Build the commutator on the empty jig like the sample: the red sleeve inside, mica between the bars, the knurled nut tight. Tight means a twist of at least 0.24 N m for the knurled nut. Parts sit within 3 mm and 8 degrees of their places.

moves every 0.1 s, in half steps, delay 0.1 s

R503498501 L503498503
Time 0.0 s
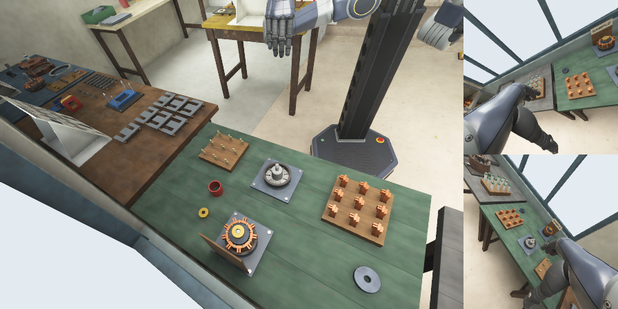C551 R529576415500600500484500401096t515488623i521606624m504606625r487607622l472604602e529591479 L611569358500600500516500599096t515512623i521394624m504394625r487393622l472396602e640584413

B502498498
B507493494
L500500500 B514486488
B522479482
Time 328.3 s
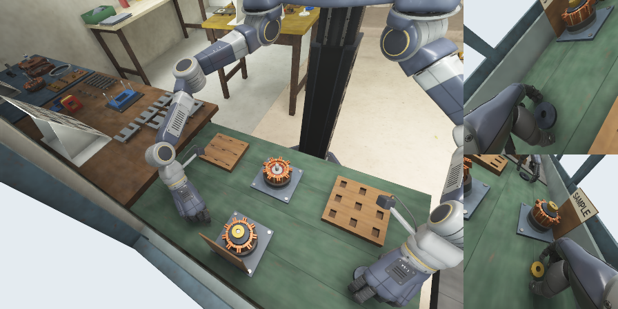C551 R450657319500600500554500416032t515514625i515579626m506544574r490540566l479539559e449588413 L557657270500600500584500554076t515498625i524408625m506407625r490460566l479461560e635614337

hold
Lm501500500
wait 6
Rt500507500i500491500 Lt500492500i500508500m500509500
Ri500489500 Lt500489500i500512500m500512500
Rt500506500i500494500 Lt500498500i500501500m500501500
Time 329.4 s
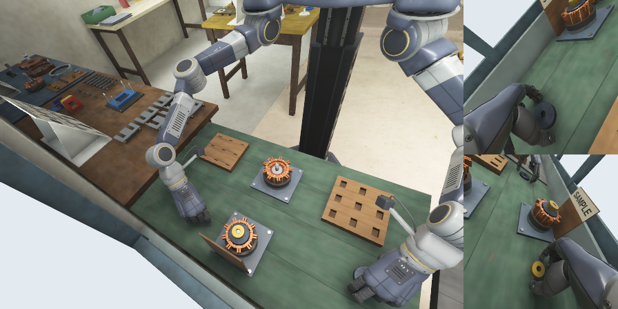C551 R450657319500600500554500416030t515515625i515578626m506544574r490540566l479539559e450589413 L557657270500600500584500554072t515497625i524410625m507410625r490460566l479461560e635614337

Rt500505500i500496500 Lt500494500i500502500m500502500r500500498l500500499
Rt500501499i500497499 Lt500497500i500504500m500503500r500500499l499500500
Rt500506499i500492499m500500499r500500499l500500499 Lt500497500i500504500
Rt500502500i500498500m501500500r501500500l501500500 Li500499500m499500500r500500501l500500501
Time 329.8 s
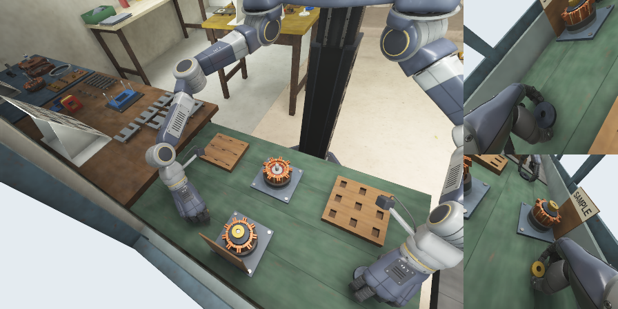C551 R450657319500600500554500416019t515522625i516569626m506544574r490540566l479539559e450589413 L557657270500600500584500554057t515489625i524417625m507416625r490460565l479461559e635614337

Rt500506499i500495499m500500499r500500499l500500499 Lt500495500i499500500m499500500r500500499l501500499
Rt501508498i501492498m500500497r500500497l500500497 Lt500493500i500502500m500502500r500500497l501500497
Rt500506499i500494499l500500497
Ri500495499m500500497r500500497 Lt501492499i500505500m500505499r500500497l501500497
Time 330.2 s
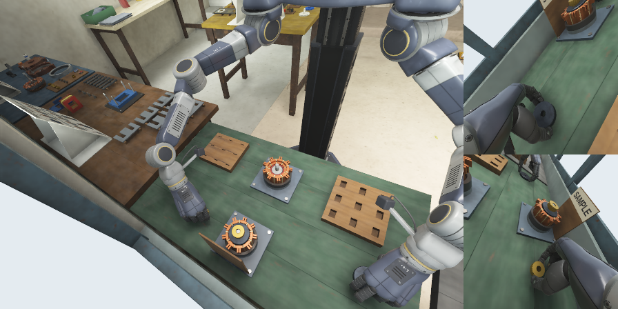C551 R450657319500600500554500416016t515524624i515567625m506544572r490540564l479539558e450589413 L557657270500600500584500554054t515487625i523418626m506418625r490460564l479461558e635614337

Rt500504499i500496499m500500497r500501498l501501498 Lm500505499r500500497
Rt500504499 Lt500492499m500505499l501499498
Rt500503500i501497500m500500499 Lt500493499r500500497l500500498
Rt500502500i501498500m500500501r500500501l500500501 Lt500494500i500503500m500503500r500499497l500500498
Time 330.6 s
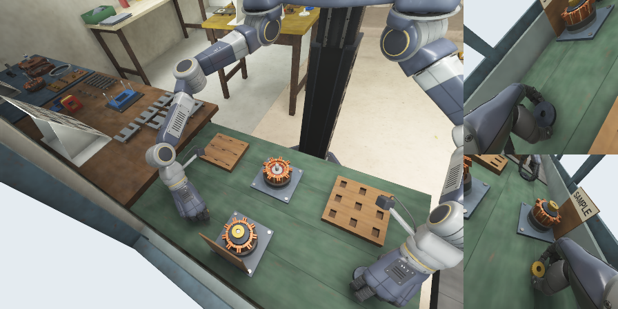C551 R450657319500600500554500416017t515524624i515567625m506544568r490541561l479540555e450589413 L557657270500600500584500554053t515486625i524419626m506419625r490460560l479460555e635614337

Lt500495500i500502500r500499498l500499499
Ri500498499m500500502l500499502 Lt500496500m500502500r500498500l500499500
Rt500506499i500494498 Lt501492499i500504499m500504499
Rt500509498i500491498m500500498r500501498l500500498 Lt501491499m500505499r499499499l500499499
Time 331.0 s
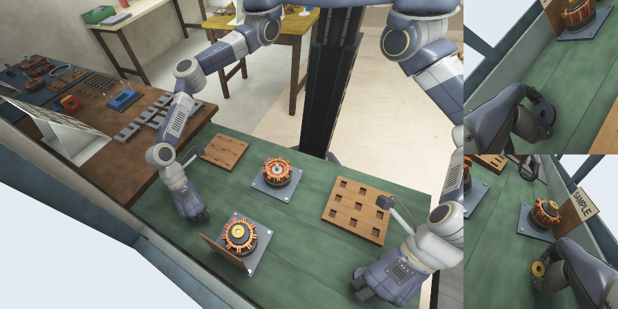C551 R450657319500600500554500416017t515523624i516568625m506544570r490541562l479540556e450589413 L557657270500600500584500554053t515487625i524419626m506419625r490458559l479460553e635614337

Ri501491498m500500497r500500497
Rm500500497r500500497 Lt501491499i499504500r500499498l500499498
Rm500500497r500501497l501501498 Lr500499498
Rm500500497r500501497l501501498
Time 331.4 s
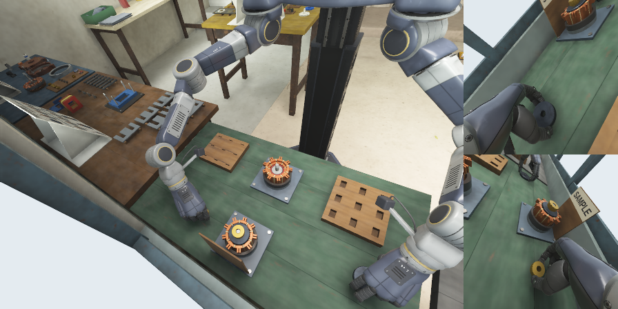C551 R450657319500600500554500416016t515524624i515567625m506544567r490541559l479540554e450589413 L557657270500600500584500554052t515486624i524419625m506419625r490457557l478458552e635614337

Rl500501498
R502496504m500501498r499501498 L501494502
R502492504 L501490502
R501488502 L501484502
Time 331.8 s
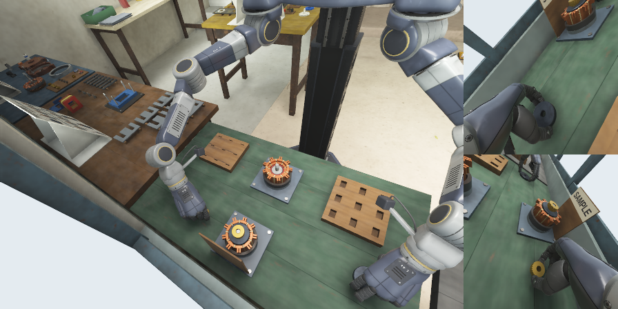C551 R450657319500600500554500416016t515524624i515567625m506544564r490542556l478541552e450589413 L557657270500600500584500554052t516486624i524419625m506419625r490457556l478458551e635614337

R502486504 L499478503
R502480506 L497468508
R502468506 L491454519e506482489
R507462510 L485450530
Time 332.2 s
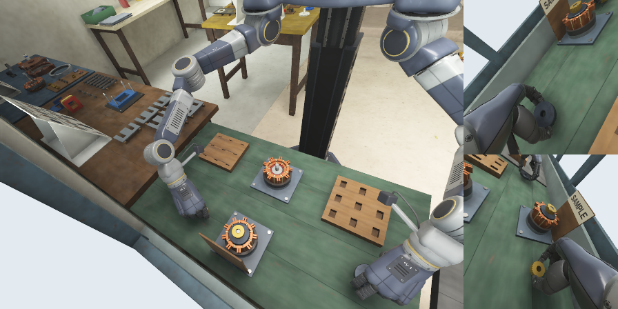C551 R451653320500600500554500416016t515524624i515567625m506545563r490543556l478541552e449587414 L557652271500600500584500554052t516486624i523419625m506419625r490457556l478458551e635613336

R512464517500502500500 L478458544
R515470524500504500500e486476528 L474464552
R517476530499504498500 L476466556
R520482533499504498500 L477468553
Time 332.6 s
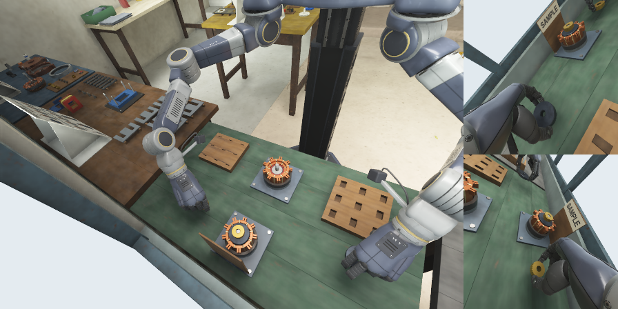C551 R454646324500600500552500415016t515524624i515567625m506545563r490543556l478541552e445581421 L551642282500600500584500554052t516486624i523419625m506419625r490457556l478458551e637610336

R520484533500506500500 L476470551e499490494
R520486533500506500500 L474472552
R522486532500504500500e490476528 L473474553
R523486534500504500500 L471478554
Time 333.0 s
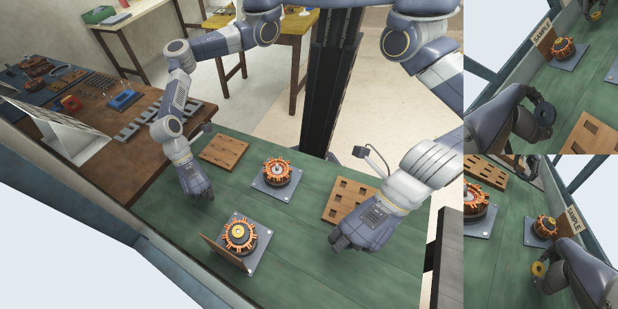C551 R457643330500600500549500413016t515524624i515567625m506545563r490543556l478541552e442579427 L546637292500600500584500554052t516486624i523419625m506419625r490457556l478458551e637609335

R521484534500504500500 L471482554
R520482533500504500500 L472484556e484492494
R522484532502506499500 L471486560
R522484532500506500500 L470488558
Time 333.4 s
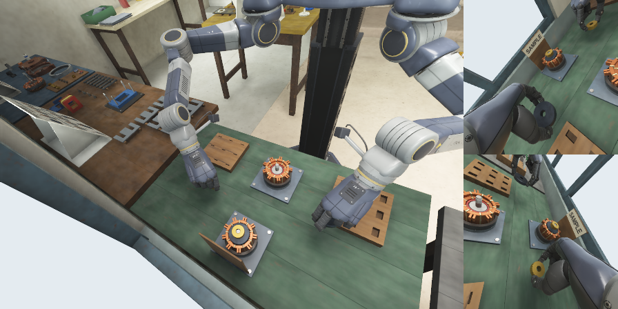C551 R462640337500600500546500411016t515524624i515567625m506545563r490543556l478541552e441573434 L540633304500600500584500554052t516486624i523419625m506419625r490457556l478458551e635609333

R522486532500504500500 L469494555
R520486533500504500500 L468496553t499491499i500505500
R522486532500504500500 L469496555e470498485
R524486531500504500500 L468496557
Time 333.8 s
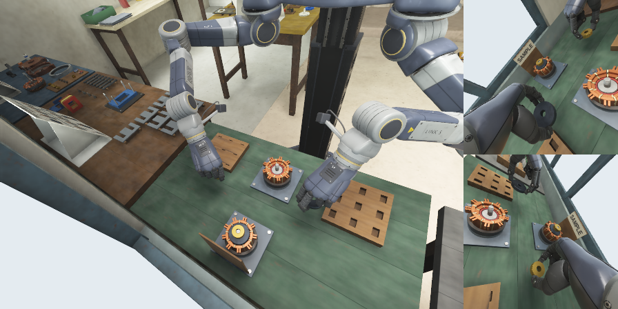C551 R467637344500600500543500410016t515524624i515567625m506545563r490543556l478541552e440568440 L533633316500600500584500554052t515486624i524419626m506419625r490457556l478458551e629609331

R523484534500504500500 L470494556
R520486531499504498500e502474521 L470492556
R517488523500504500500 L470492556
R510492513 L470494556
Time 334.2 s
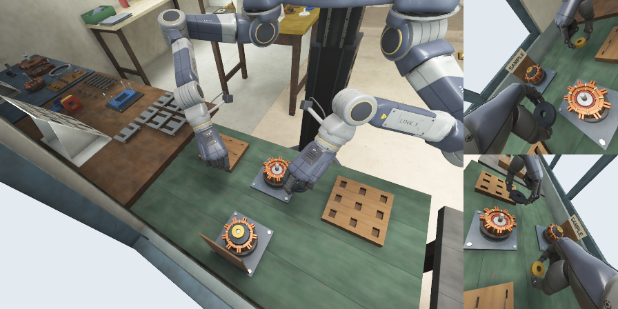C551 R471634350500600500540500408016t515524624i515567625m506545563r490543556l478541552e440562445 L525632328500600500584500554052t515486624i524419626m506419625r490457556l478458551e621609328

L470496556e449494487
L469500555
L471504554t501491499m500505499
L475506548
